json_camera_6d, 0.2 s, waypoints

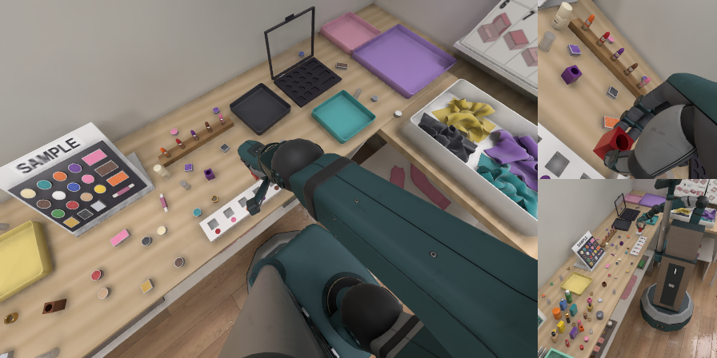R -33 -24 493, 4 33 94, -63 -73 28, 19, tips 15 27 124, 22 62 126, 4 62 125. Base. Head 52 69. Camera 606, 0 -36 -93
{"arm": {"position": [-0.033, -0.024, 0.493], "rotation": [-0.779, 0.602, -0.176, -0.626, -0.727, 0.282], "gripper": 0.019, "thumb": [0.015, 0.027, 0.124], "index": [0.022, 0.062, 0.126], "middle": [0.004, 0.062, 0.125]}, "base": [0.000, 0.000, 0.000], "head": [0.900, 1.200]}

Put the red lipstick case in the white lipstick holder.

{"arm": {"position": [-0.033, -0.024, 0.493], "rotation": [-0.780, 0.602, -0.173, -0.625, -0.728, 0.283], "gripper": 0.005, "thumb": [0.017, 0.044, 0.119], "index": [0.020, 0.050, 0.122], "middle": [0.005, 0.056, 0.123]}, "base": [-0.057, 0.000, 0.000], "head": [0.900, 1.200]}
